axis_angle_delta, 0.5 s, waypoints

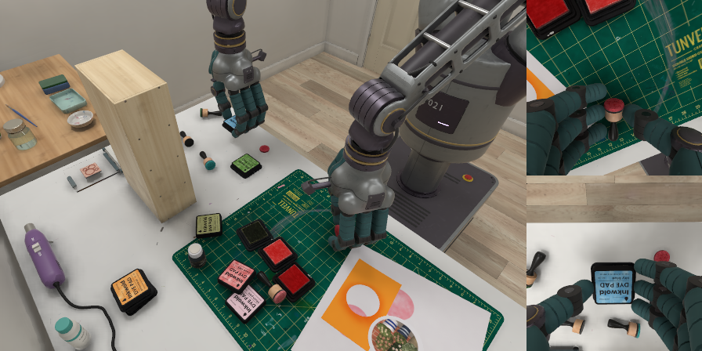R 775 -384 83, 1 0 -100, 0 100 0, 63, tips 0 -48 232, 37 43 235, 0 44 235, -37 42 235. L 817 90 35, 0 0 -100, -48 -88 0, 26, tips 0 28 231, 37 -24 234, 0 -26 235, -37 -25 234. Camera 1273 311 707, -46 -52 -72, -74 67 -1

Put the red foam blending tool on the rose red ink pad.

right position: 0.6 9.2 0.1; rotation: 0.01 -0.88 0.47 0.1; gripper: 4.9; thumb: 0.0 0.3 0.0; index: 0.0 -0.1 0.0; middle: 0.0 -0.3 -0.1; ring: 0.0 -0.1 0.0
left position: 4.2 0.2 5.3; rotation: -0.04 0.02 1.00 7.6; gripper: 1.0; thumb: 0.0 -0.4 -0.2; index: 0.0 0.2 0.0; middle: 0.0 0.4 -0.1; ring: 0.0 0.2 0.0
